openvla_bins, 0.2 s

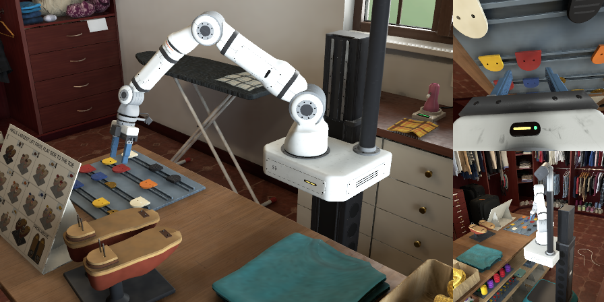R -383 21 1798, -23 96 18, 67 29 -68, 68. Base. Camera 806, -2 -91 -41

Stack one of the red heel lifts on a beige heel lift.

128 136 130 128 128 128 157 128 128 128
